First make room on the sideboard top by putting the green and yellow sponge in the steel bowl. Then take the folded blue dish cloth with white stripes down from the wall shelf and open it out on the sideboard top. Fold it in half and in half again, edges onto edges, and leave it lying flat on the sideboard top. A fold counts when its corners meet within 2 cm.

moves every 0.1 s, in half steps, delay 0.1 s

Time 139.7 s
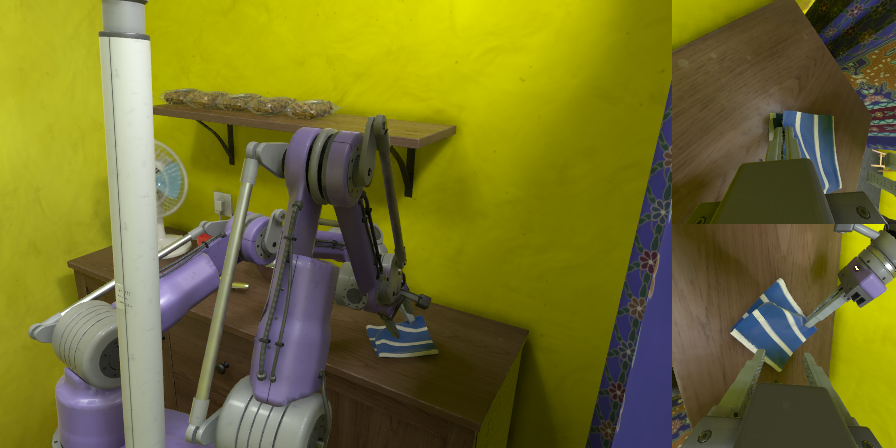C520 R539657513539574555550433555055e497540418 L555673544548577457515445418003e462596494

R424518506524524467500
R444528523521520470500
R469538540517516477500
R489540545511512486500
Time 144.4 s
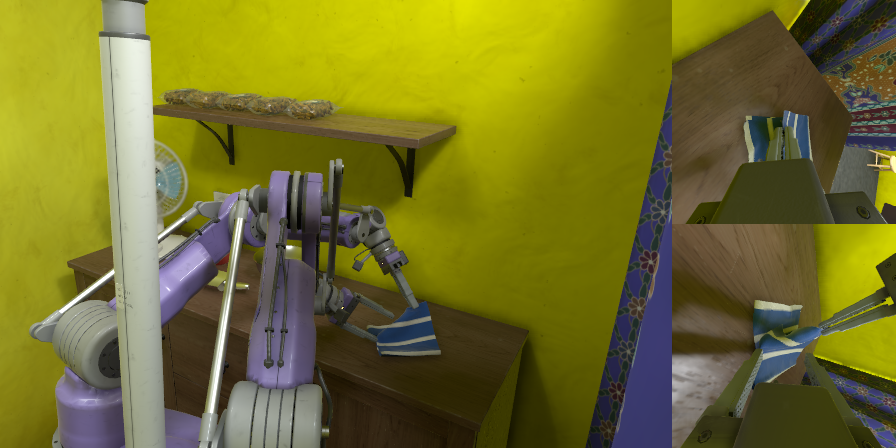C520 R534666525584550521549414512061e486564449 L556660539548577457515445418003e461585490

R494488500506504469500
R494488500507504473500
R497492497504502484500
R499498499
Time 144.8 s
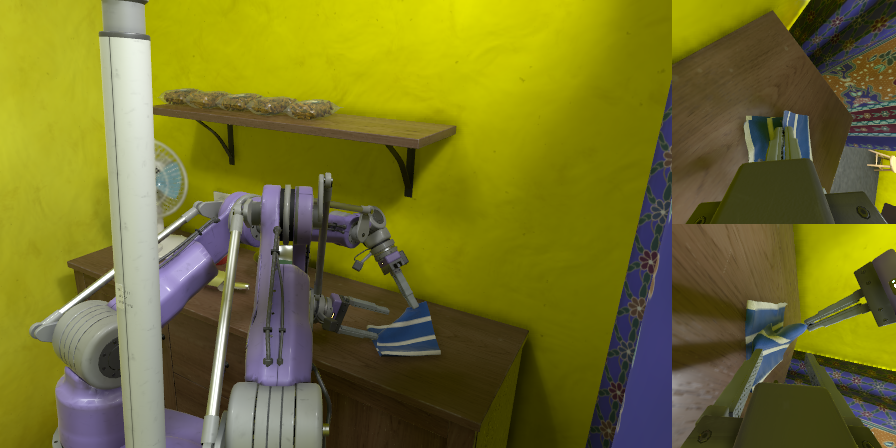C520 R533664525592533520532406507061e482570454 L556660539548577457515444418003e461585490

hold
R500502500500500500500
R497502500 L501498499
R489502497 L506482491
R479504490 L511466480
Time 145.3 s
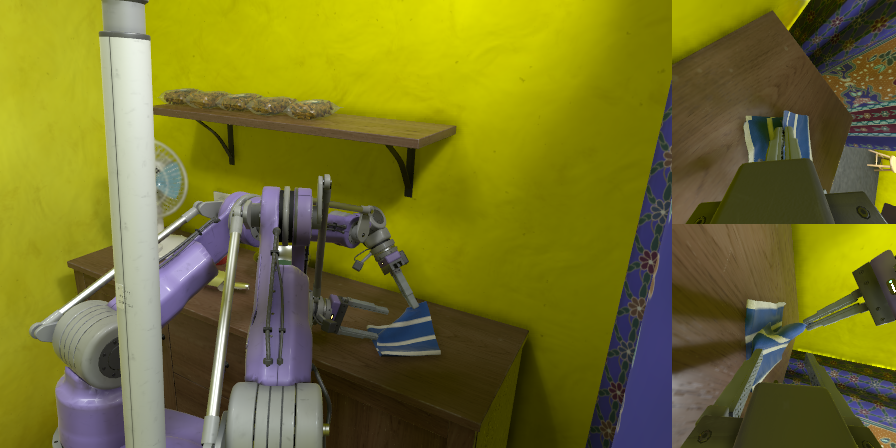C520 R533664525592533520532405507061e482571454 L556660539548577457515444418003e461584490

R479506487 L513460473
R484508490 L514462472
R490510493 L514466469
R493510493 L511470469
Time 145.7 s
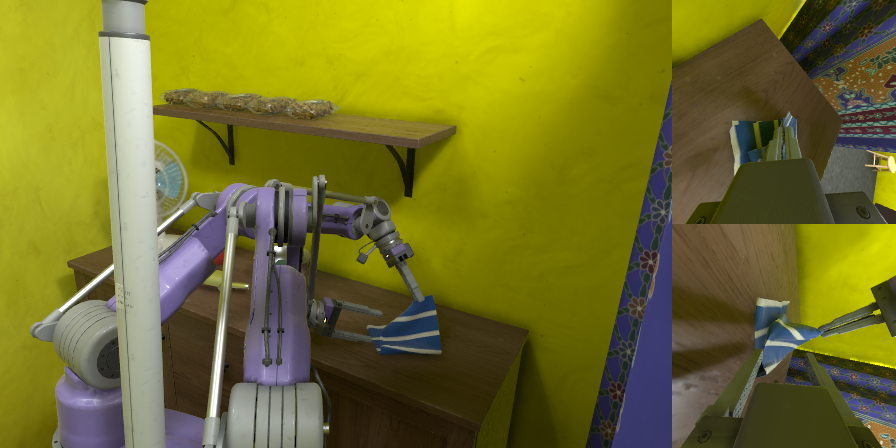C520 R529666523592533520532405507061e480571454 L559651533548577457515445418003e461577485

R497506494 L507482479
hold
hold
L500500503
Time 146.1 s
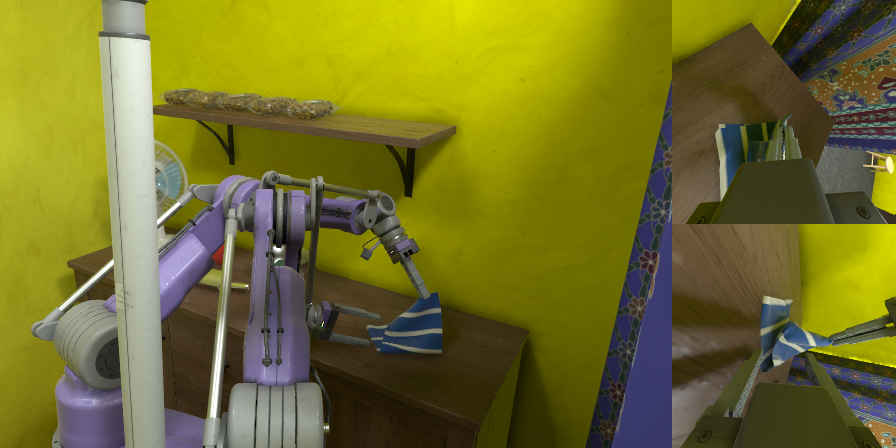C520 R528667522592533520532405507061e479572455 L560648529548577457515445418003e461575484

hold
R500500500
hold
hold
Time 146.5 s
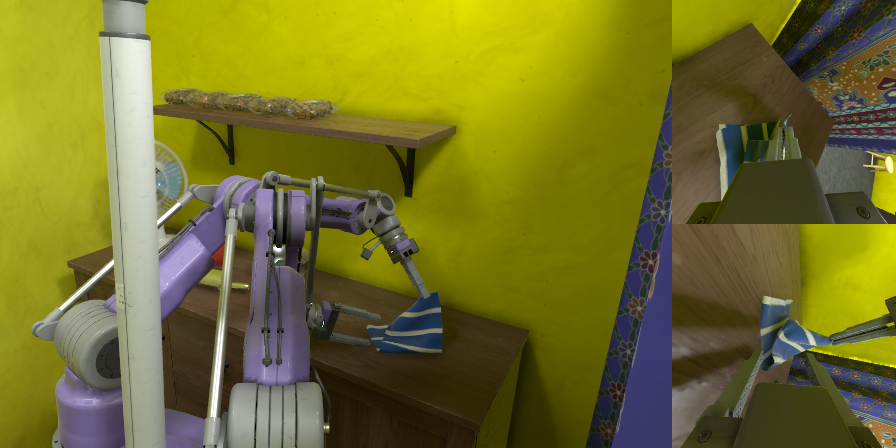C520 R528667522592533520532406507061e479572455 L560648530548577457515444418003e461575484

hold
hold
hold
hold
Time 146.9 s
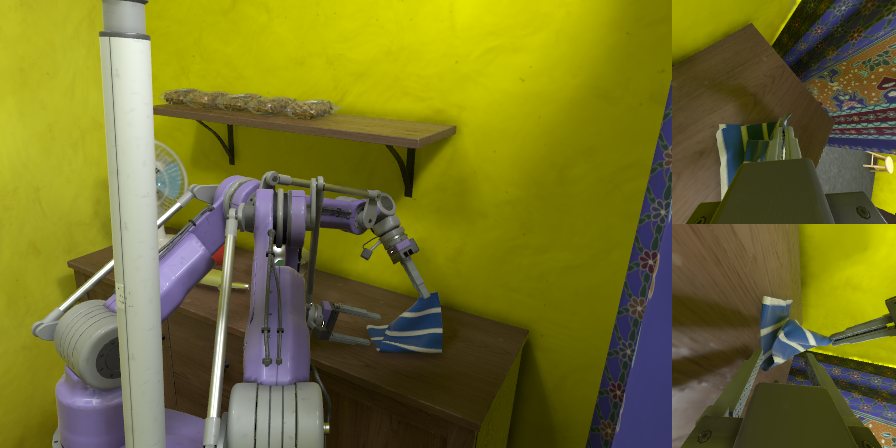C520 R528667522592533520532406507061e479572455 L560648530548577457515444418003e461575484

hold
hold
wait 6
R509500520496502496500
R517498540491506494500
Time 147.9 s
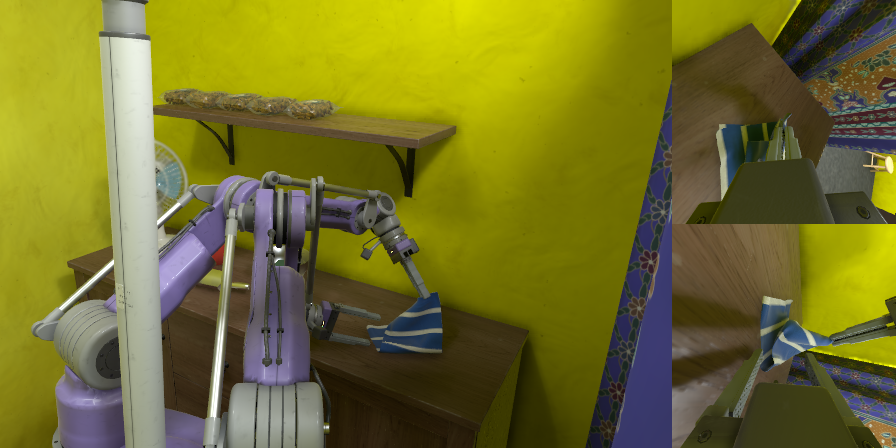C520 R529667524593532519531405508061e480573455 L560648529548577457515445418003e461575484

R520498548490506496500
R520498545490504496500
R526498537491504494500
R530500530493504496500
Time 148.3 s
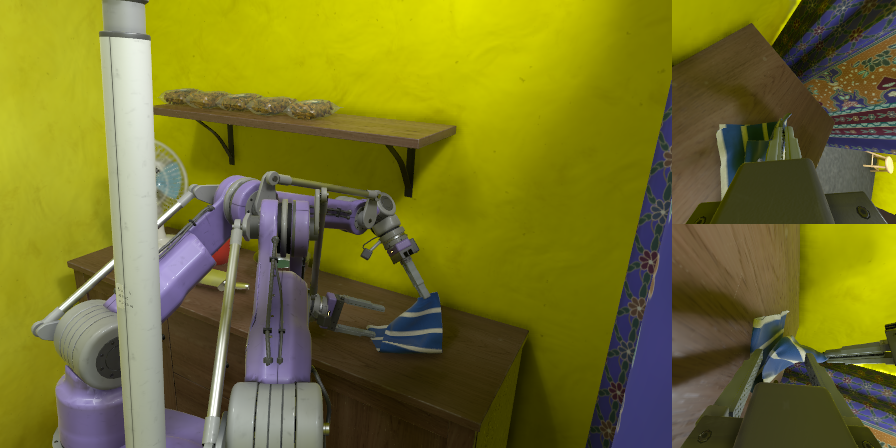C520 R534666533595530513528405513061e482579459 L560648530548577457515445418003e461575484

R534502520494500497500
R535502510496498499500
R537500506
R533502507497498500500
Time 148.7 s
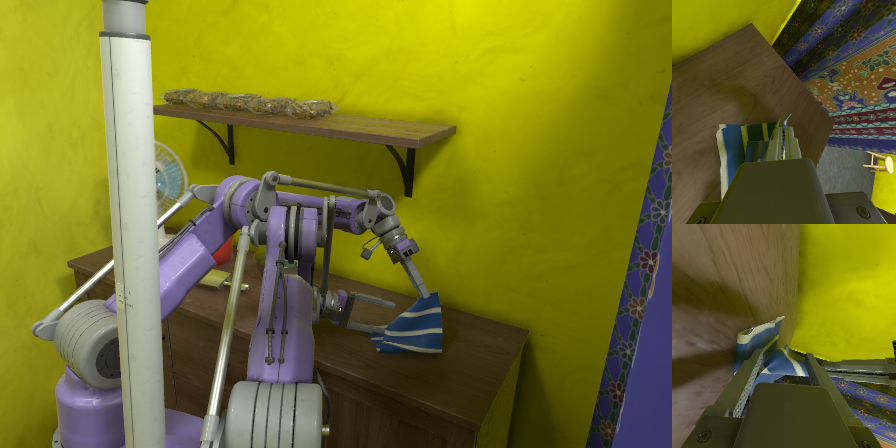C520 R541667536595529512527405517061e485581460 L560648530548577457515444418003e461575484

R520502503
hold
hold
R500500500
hold
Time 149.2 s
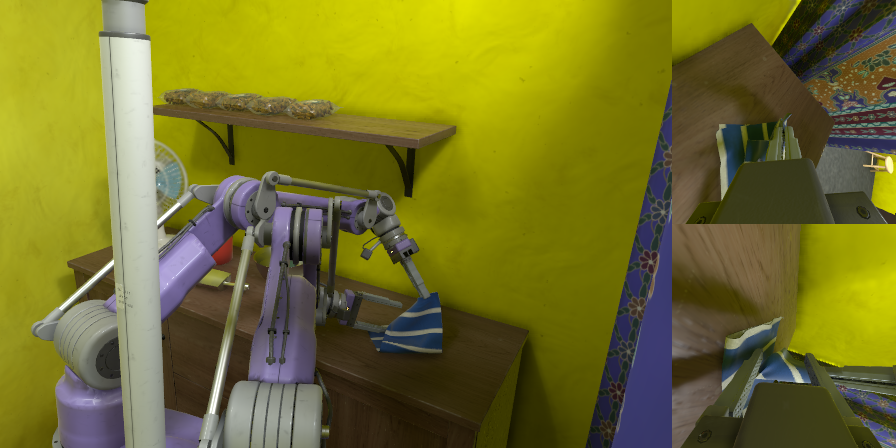C520 R544667537595529512527405518061e487581460 L560648530548577457515445418003e461575484

R500500500500500500496
hold
R499502499
R500504497500500500496
R500504497
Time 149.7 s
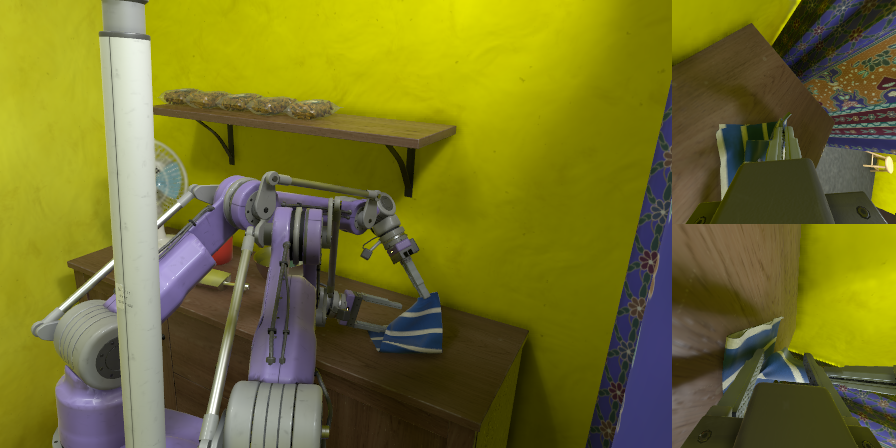C520 R544667537595529512527405518053e487582460 L560648530548577457515444418003e461575484

R500504497500500500496
R500504497
R500504497500500500496
hold
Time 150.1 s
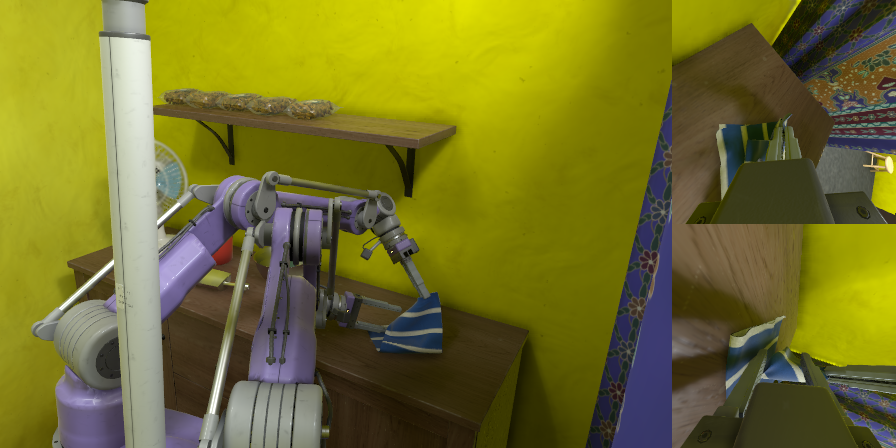C520 R544668536595529512527405518045e487582460 L560648530548577457515444418003e461575484

R500502500500500500496
hold
R500500500500500500496
hold
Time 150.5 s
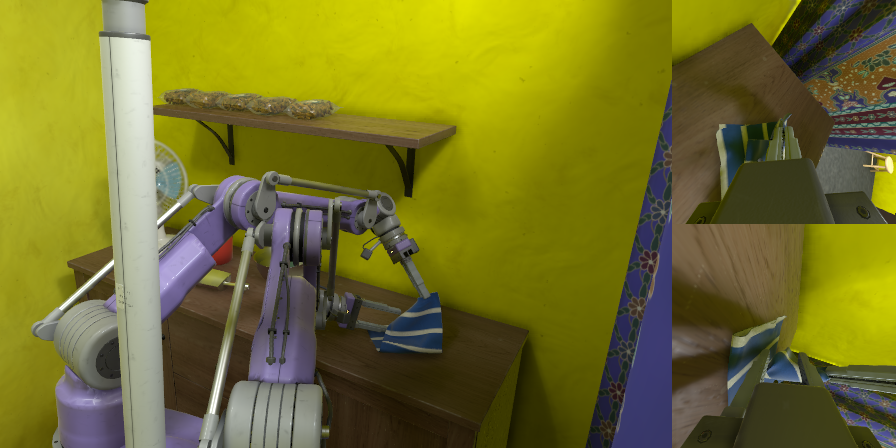C520 R544668536595529512527405518037e487582460 L560648530548577457515444418003e461575484

R500500500500500500496
hold
R500500500500500500496
hold
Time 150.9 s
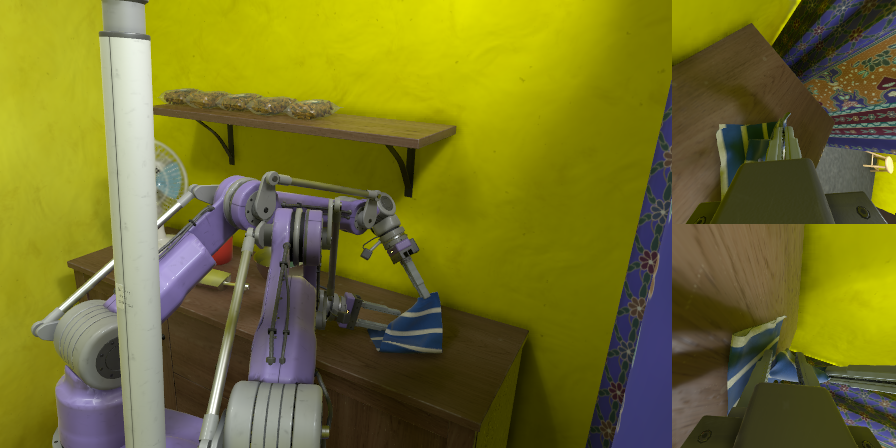C520 R544668536595529512527405518029e487582460 L560648530548577457515444418003e461575484

R500500500500500500496
hold
R500500500500500500496
hold
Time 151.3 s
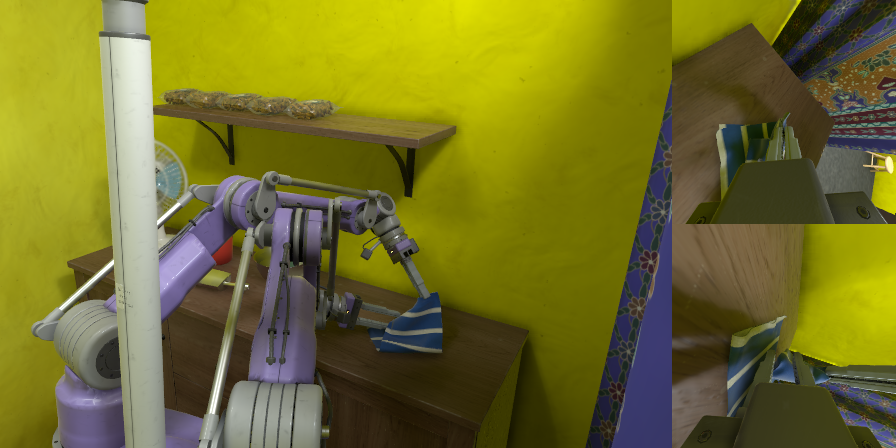C520 R544668536595529512527405518021e487582460 L560648530548577457515444418003e461575484

R500500500500500500496
hold
R500500500500500500496
hold
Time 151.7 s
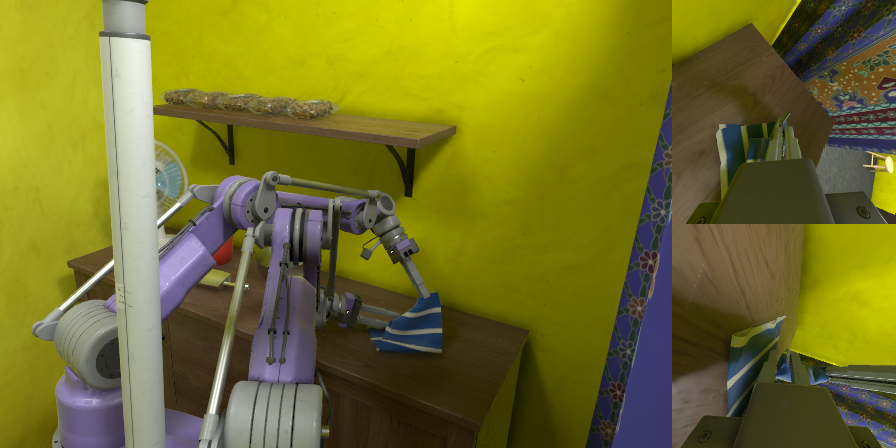C520 R544668536595529512527405518013e487582460 L560648530548577457515444418003e461575484

R500500500500500500497
hold
R500500500500500500497
hold
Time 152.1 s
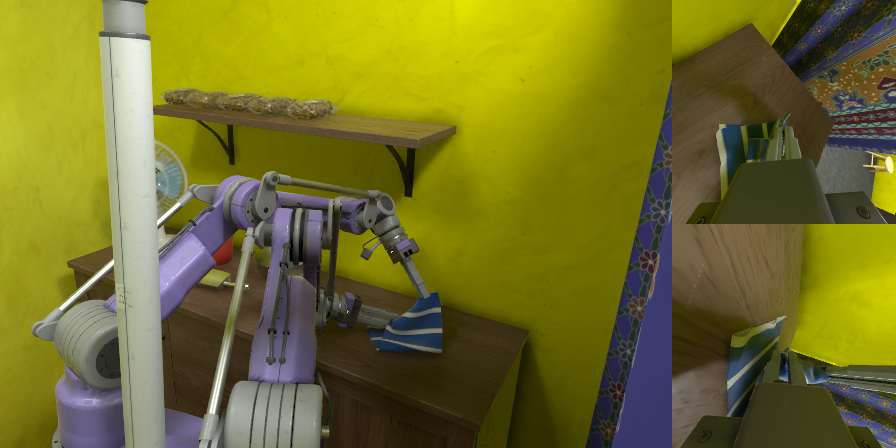C520 R544668536595529512527405518004e487582460 L560648530548577457515444418003e461575484

R500500500500500500497
hold
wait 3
R500500500500500500506
R497500497503496503500 L499504504
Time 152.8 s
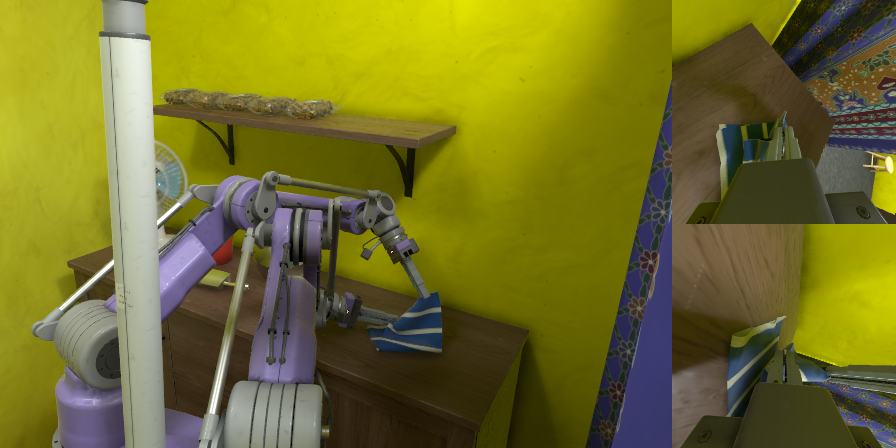C520 R544668536595529512527405518003e487582460 L560648530548577457515445418003e461575484

R489498492510484507500 L496512513
R483496486514474511500 L494518520
R480496486516470513500 L493522521
R480496486516470515500 L493522521
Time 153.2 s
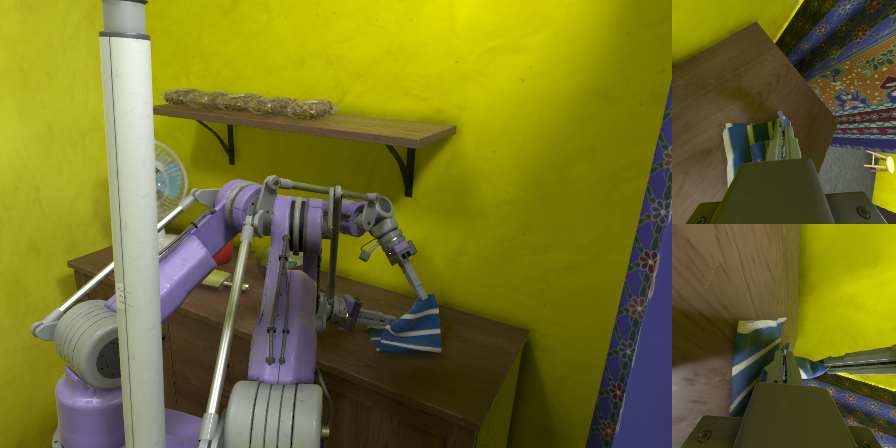C520 R541668533589534531531406514003e487573456 L559652533548577457515444418003e461578486

R480496486516470515500 L494524523
R482498487516470515500 L493524521
R482500487511470517500 L493524521
R482500487510470518500 L493524518
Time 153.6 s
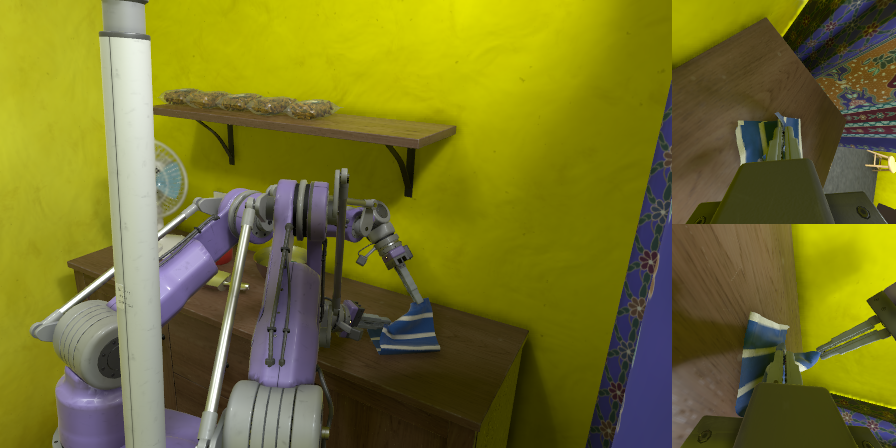C520 R536667531575539553539409512003e490565450 L557657538548576457515444418003e461584489

R483502489509470520500 L496526516
R484502490509470520500 L496528516
R483502489509470520500 L494528517
R486500492506474517500 L494522514
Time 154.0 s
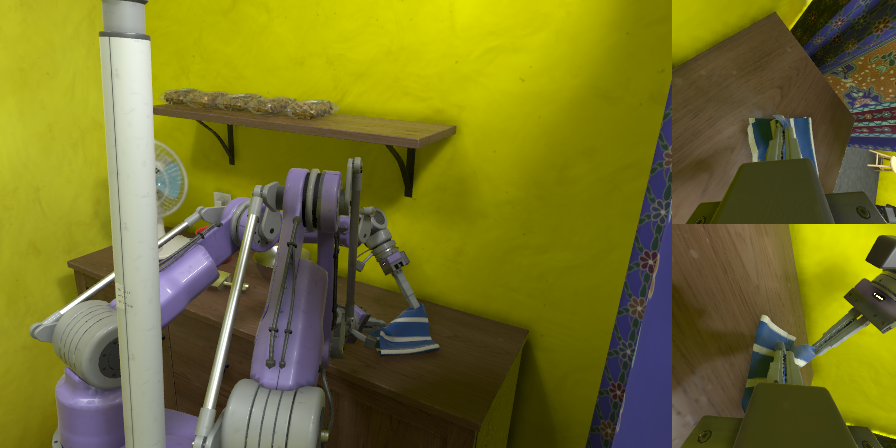C520 R533668528554545571549415516003e495560445 L556663542548577457515444418003e462589492

R492498497504486510500 L497512506
hold
L500500500
hold
hold
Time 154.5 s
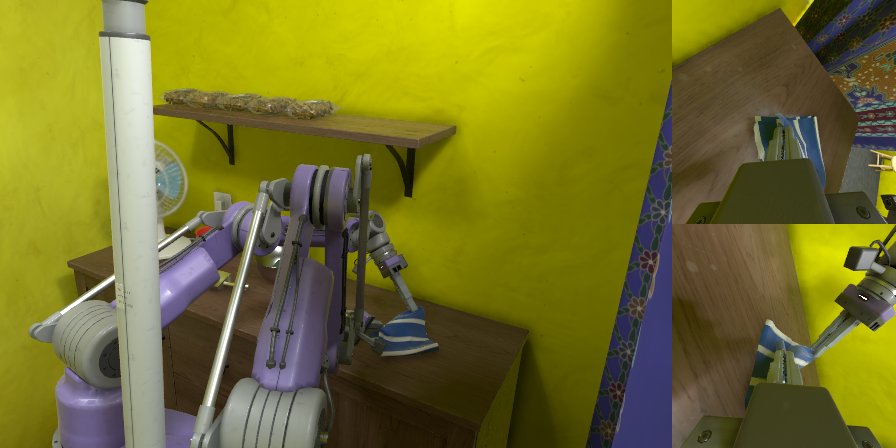C520 R532667528548545575552416517003e497559443 L556664542548577457515444418003e462590492

hold
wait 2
R499502501496484501500 L500504503
R496502504492470503500 L499506504
R496500504492464503500 L500508506
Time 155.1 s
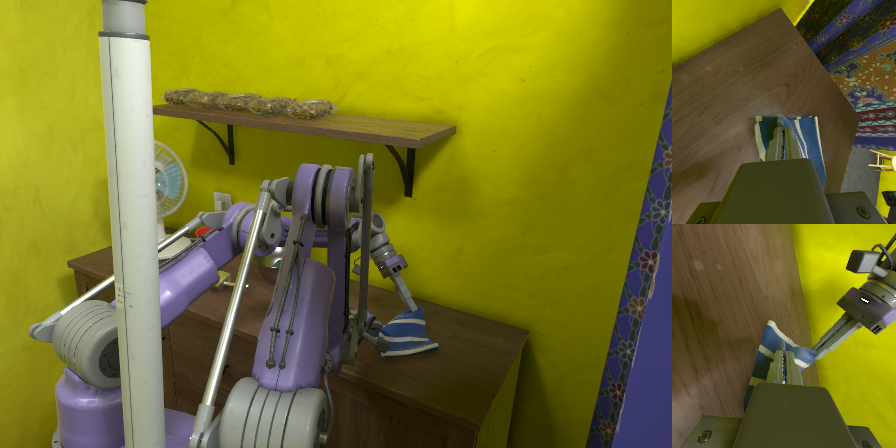C520 R531668528539548578550418526003e500558441 L556665543548577457515444418003e462591493

R494500503492464503500 L500508506
R494506503493468499500 L497512506
R494514503493472493500 L497516506
R497524503493478487500 L499522507
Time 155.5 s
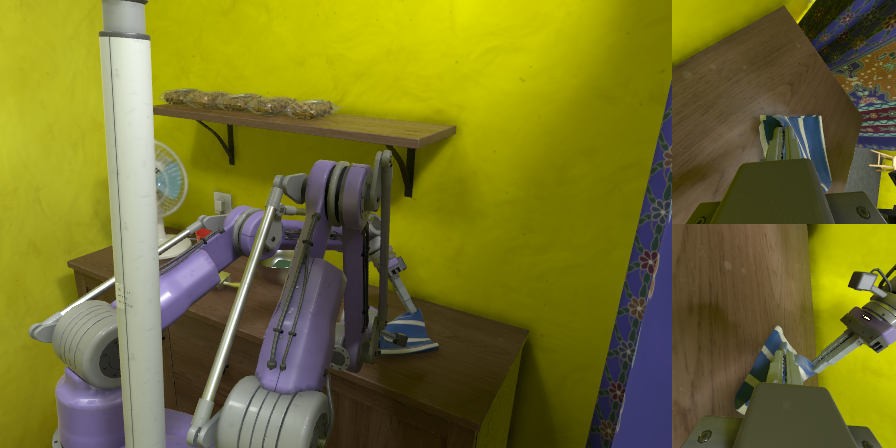C520 R530669529521553582541419542003e505557439 L555668544548577457515444418003e462594493

R499530501494484483500 L499524507
R497524506496494484500 L497520506
R497512511497502492500 L499512504
R497502508499502496500
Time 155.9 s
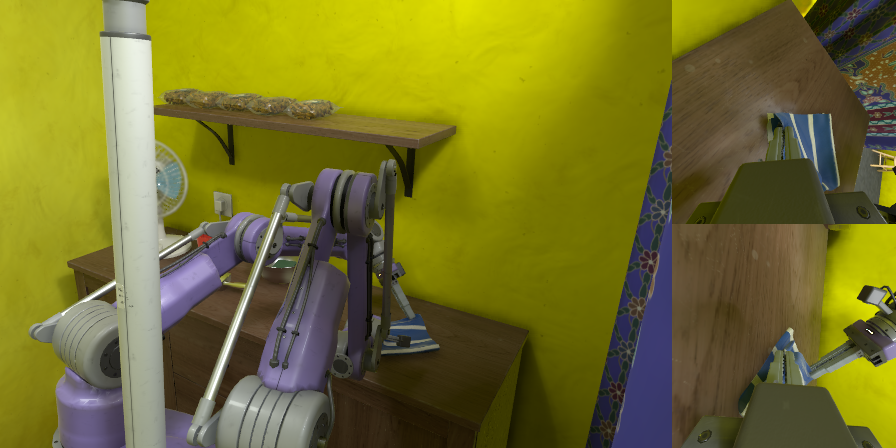C520 R530674530521553582530417546003e506560442 L555672545548576457515444418003e462597494

R500500503 L499500501
hold
hold
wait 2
R496498501497494494500
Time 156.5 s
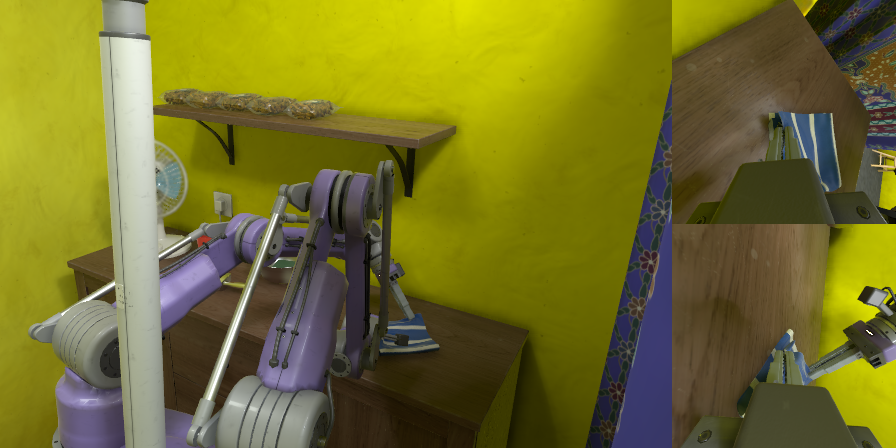C520 R530674530522553582530417546003e506561443 L555672546548577457515444418003e462597495

R492498503494488489500
R489498503494486486500
R489500503496486487500
R494498503497492492500
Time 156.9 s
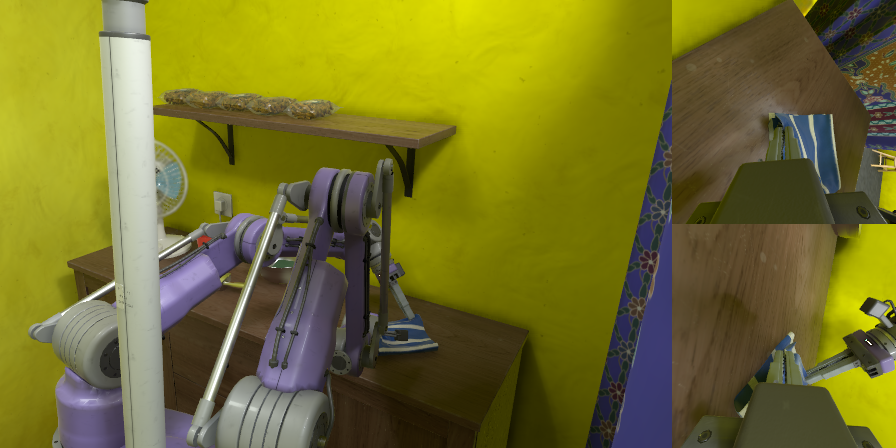C520 R528673531519554582519416551003e505560442 L555672545548577457515444418003e462597495

R499496504500498497512
R500494503
R500494503
R501496501
